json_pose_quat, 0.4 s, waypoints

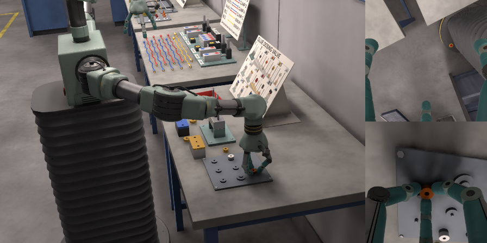R 513 -510 20, 1 0 -100, -89 45 -1, 19, tips 0 -17 144, 16 9 144, -16 9 144. L 304 336 324, 0 0 -100, 0 -100 0, 142, tips 0 82 147, 71 -41 147, -71 -41 147. Base. Camera 21 -1684 864, 19 87 -45, 97 -25 -7
{"right": {"position": [0.513, -0.510, 0.020], "rotation": [0.002, -0.524, 0.851, -0.004], "gripper": 0.019, "thumb": [0.000, -0.017, 0.144], "index": [0.016, 0.009, 0.144], "middle": [-0.016, 0.009, 0.144]}, "left": {"position": [0.304, 0.336, 0.324], "rotation": [0.001, 1.000, 0.001, 0.000], "gripper": 0.142, "thumb": [0.000, 0.082, 0.147], "index": [0.071, -0.041, 0.147], "middle": [-0.071, -0.041, 0.147]}, "base": [0.000, 0.000, 0.000]}

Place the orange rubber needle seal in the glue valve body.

{"right": {"position": [0.512, -0.511, 0.061], "rotation": [-0.001, -0.530, 0.848, 0.000], "gripper": 0.018, "index": [0.015, 0.008, 0.144], "middle": [-0.014, 0.008, 0.144]}, "left": {"position": [0.305, 0.335, 0.324], "rotation": [0.001, 1.000, 0.001, -0.001]}}
